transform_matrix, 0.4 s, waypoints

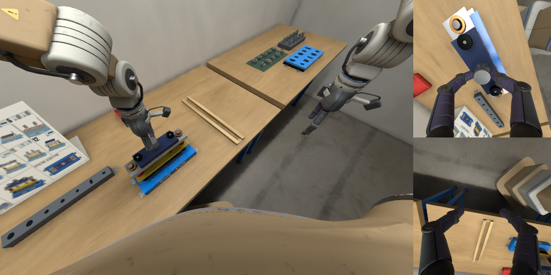R 330 -400 235, 0 0 -100, -71 71 0, 68, tips 0 -43 146, 0 42 147. L 359 130 200, 1 0 -100, -99 -15 -1, 25, tips 0 21 145, 0 -21 146. Base. Head -9 56. Camera 89 -13 597, 55 -8 -83, -15 -99 0
right matrix: -0.706 -0.708 0.000 0.330 -0.708 0.706 0.004 -0.400 -0.003 0.003 -1.000 0.235; gripper: 0.068; thumb: 0.000 -0.043 0.146; index: 0.000 0.042 0.147
left matrix: 0.151 -0.989 0.006 0.359 -0.989 -0.151 0.003 0.130 -0.002 -0.006 -1.000 0.200; gripper: 0.025; thumb: 0.000 0.021 0.145; index: 0.000 -0.021 0.146
base: 0.000 0.000 0.000
head: -0.152 0.983

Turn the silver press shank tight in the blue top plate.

right matrix: -0.706 -0.708 0.000 0.330 -0.708 0.706 0.003 -0.400 -0.002 0.002 -1.000 0.235; gripper: 0.067
left matrix: 0.143 -0.990 -0.003 0.358 -0.990 -0.143 0.004 0.130 -0.005 0.002 -1.000 0.200; gripper: 0.013; thumb: 0.000 0.022 0.145; index: 0.000 -0.022 0.146
